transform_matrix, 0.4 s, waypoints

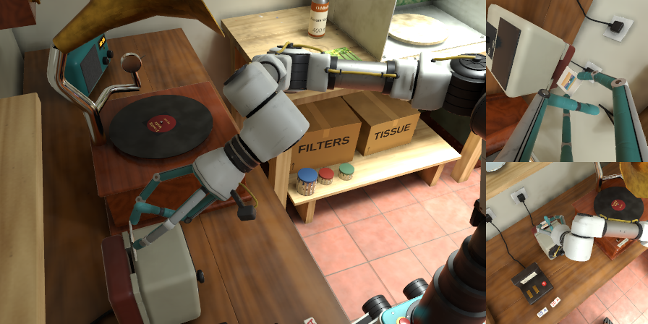R 773 -144 220, 80 -4 -60, 59 -9 80, 62, tips 0 53 154, 26 14 201, -26 14 201. Camera 782 322 794, -27 -68 -68, -93 37 0
matrix: 0.086 0.594 0.800 0.773 0.995 -0.089 -0.041 -0.144 0.047 0.800 -0.599 0.220; gripper: 0.062; thumb: 0.000 0.053 0.154; index: 0.026 0.014 0.201; middle: -0.026 0.014 0.201

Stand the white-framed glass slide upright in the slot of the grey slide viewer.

matrix: 0.021 0.589 0.808 0.785 1.000 -0.004 -0.022 -0.146 -0.010 0.808 -0.589 0.213; gripper: 0.048; index: 0.019 0.012 0.200; middle: -0.019 0.012 0.200
